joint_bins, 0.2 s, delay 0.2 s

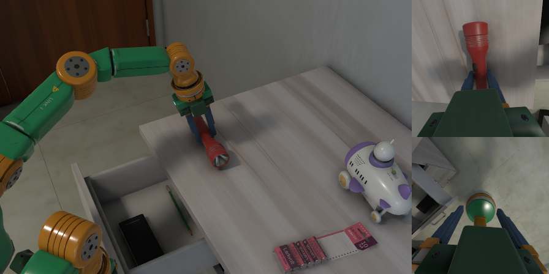R joints 100 -2 -73 79 -83 108 -96, 327 38 254, 0 0 -100, 0 -100 0, 80. L joints -25 109 4 52 116 -70 -85, 321 557 194, 19 15 -97, -76 -61 -24, 28. Torso joints 571. Camera 560 -192 902, -22 70 -67, 95 30 0

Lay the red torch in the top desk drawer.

128 128 128 128 128 128 128 255 177 126 103 150 113 115 142 0 128
